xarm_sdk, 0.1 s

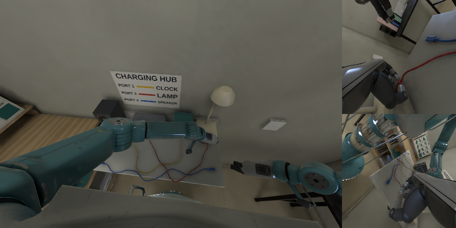R 292 -279 95, 41 1 -91, -2 100 0, 14, tips 18 26 107, 17 67 108, 7 44 74. L 432 -160 29, 36 -5 -93, 1 100 -5, 6, tips 18 -32 106, 18 -62 107, 6 -44 71. Base. Camera 116 9 632, 63 7 -77, 11 -99 0
right.set_servo_cartesian([292.0, -278.7, 95.0, 179.8, 24.1, -179.2])
right.set_gripper_position(125)
right.move_thumb(17.7, 26.4, 106.6)
right.move_index(17.5, 67.2, 107.8)
right.move_middle(6.6, 43.7, 73.8)
left.set_servo_cartesian([431.7, -159.7, 29.1, -176.7, 21.2, -179.1])
left.set_gripper_position(53)
left.move_thumb(18.3, -32.2, 106.3)
left.move_index(17.9, -62.2, 107.4)
left.move_middle(6.5, -44.2, 70.6)
base.move(0.0, 0.0, 0.0)

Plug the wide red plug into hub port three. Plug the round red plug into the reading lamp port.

right.set_servo_cartesian([292.0, -278.9, 95.0, 179.8, 24.1, -179.2])
right.set_gripper_position(127)
right.move_thumb(18.2, 26.5, 106.6)
right.move_index(17.4, 66.7, 107.8)
right.move_middle(6.6, 44.0, 73.5)
left.set_servo_cartesian([432.4, -160.2, 28.9, -179.0, 27.5, -179.6])
left.move_thumb(18.1, -32.1, 106.3)
left.move_index(17.9, -62.1, 107.3)
left.move_middle(6.5, -44.2, 72.6)
